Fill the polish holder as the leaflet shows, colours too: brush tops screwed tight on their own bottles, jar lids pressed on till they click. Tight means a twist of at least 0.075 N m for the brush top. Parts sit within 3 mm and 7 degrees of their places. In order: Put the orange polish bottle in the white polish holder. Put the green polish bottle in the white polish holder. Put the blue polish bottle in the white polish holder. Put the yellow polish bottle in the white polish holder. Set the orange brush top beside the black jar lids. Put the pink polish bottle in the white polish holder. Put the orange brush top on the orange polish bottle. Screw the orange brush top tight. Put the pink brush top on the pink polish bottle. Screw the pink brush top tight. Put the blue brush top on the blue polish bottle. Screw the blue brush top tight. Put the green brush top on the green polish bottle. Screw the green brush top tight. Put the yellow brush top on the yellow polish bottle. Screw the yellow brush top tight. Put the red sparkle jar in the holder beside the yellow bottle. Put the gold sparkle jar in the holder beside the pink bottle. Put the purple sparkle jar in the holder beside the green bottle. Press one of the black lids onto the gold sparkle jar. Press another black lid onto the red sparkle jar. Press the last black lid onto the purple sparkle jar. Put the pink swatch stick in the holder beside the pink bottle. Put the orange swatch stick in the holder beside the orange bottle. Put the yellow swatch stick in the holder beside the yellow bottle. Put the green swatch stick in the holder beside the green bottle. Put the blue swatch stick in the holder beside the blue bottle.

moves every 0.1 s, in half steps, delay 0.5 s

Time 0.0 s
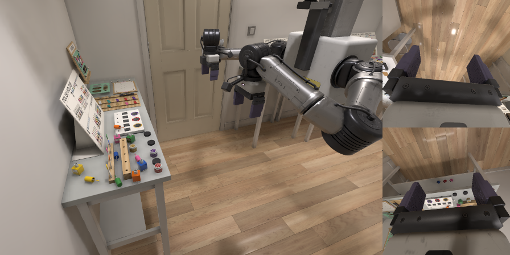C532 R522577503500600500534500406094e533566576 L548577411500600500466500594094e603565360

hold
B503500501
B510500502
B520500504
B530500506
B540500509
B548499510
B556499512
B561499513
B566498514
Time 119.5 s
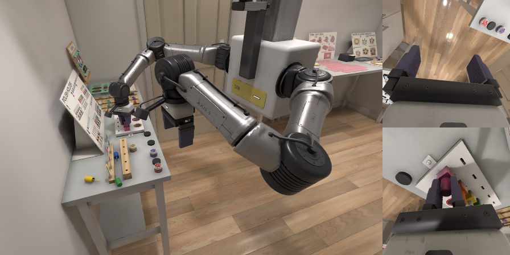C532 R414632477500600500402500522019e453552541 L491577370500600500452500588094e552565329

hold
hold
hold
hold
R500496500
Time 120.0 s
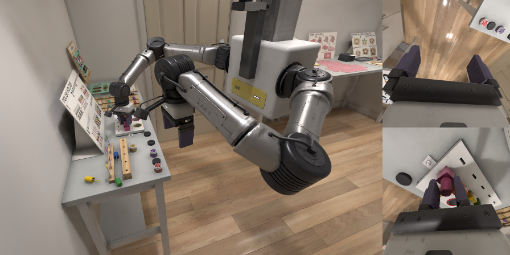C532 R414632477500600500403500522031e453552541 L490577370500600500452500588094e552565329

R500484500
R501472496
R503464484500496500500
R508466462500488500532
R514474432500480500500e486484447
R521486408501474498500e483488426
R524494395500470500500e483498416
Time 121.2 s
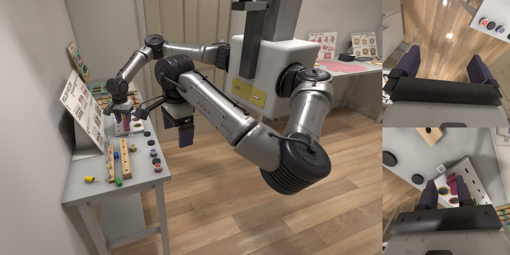C532 R418623459500600500400500504051e450548528 L490577370500600500452500588094e552565329

R521520408499474502500
R516530430500480500500e510522431
R509532461500488500500e507520454
R503526484e504514480
R500512497499498502500
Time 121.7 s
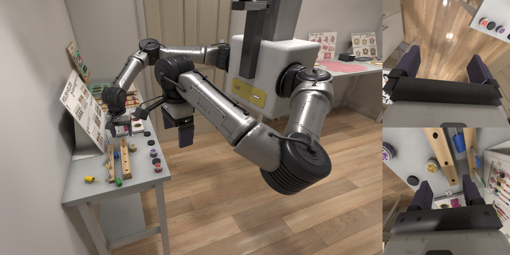C532 R424624434500600500402500478060e449551504 L490577370500600500452500588094e552565329

hold
hold
R500500500
R500504500
R501514498
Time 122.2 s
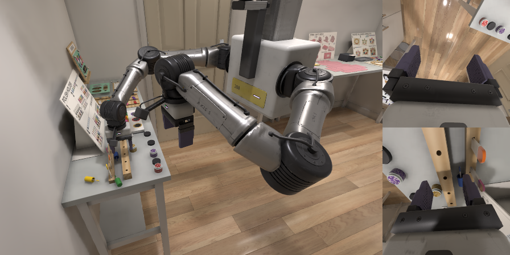C532 R427630421500600500406500466060e451555493 L490577371500600500452500588094e552565329

R503526500
R503536500
R500538500
R500532500
R500522500
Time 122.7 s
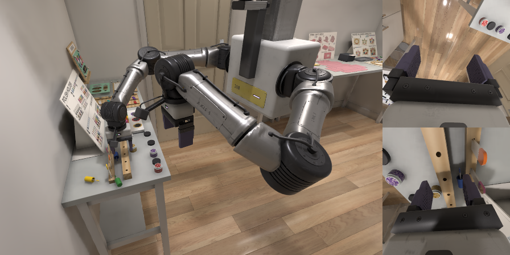C532 R427631421500600500406499466060e451556493 L490577371500600500452500588094e552565329

R500510500
hold
hold
R500502500
R500506500
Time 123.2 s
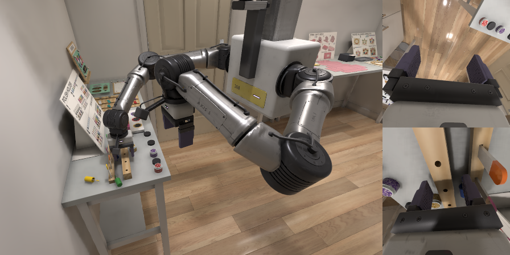C532 R427640421500600500406500466060e451561492 L491577370500600500452500588094e552565329

R500508500
R499506504
R496504507
R497502510
R497500510
R495498512
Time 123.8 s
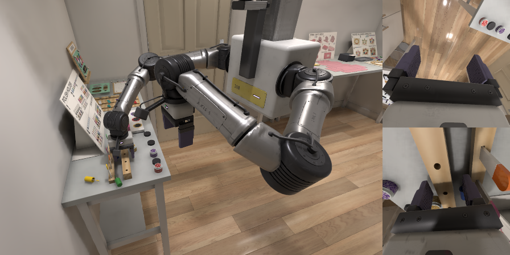C532 R427641421500600500406500466060e451562492 L491577370500600500452500588094e552565329

R494500511
R494500511
R497500510
R497500510
R496500507
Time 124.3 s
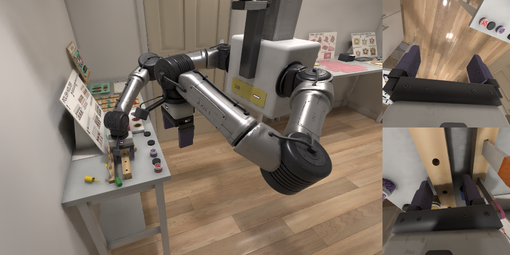C532 R426641423500600500406500466060e451562494 L491577370500600500452500588094e552565329

hold
hold
hold
R501494498e500490497
R503484497e500482497
